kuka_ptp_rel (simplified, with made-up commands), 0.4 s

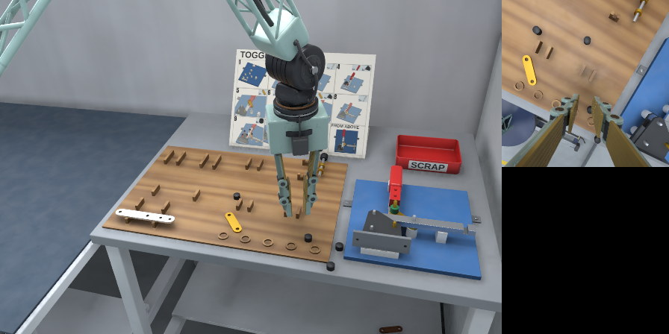R joints 68 43 106 -1 30 -55, 307 -706 82, 0 -1 -100, -22 -98 1, 29. Torso joints 154. Base. Camera -472 -406 744, 81 -20 -55, -28 -96 -6

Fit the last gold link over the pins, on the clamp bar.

PTP_REL {A1 -5.80, A2 -1.34, A3 7.33, A4 -0.27, A5 -6.04, A6 -5.58}
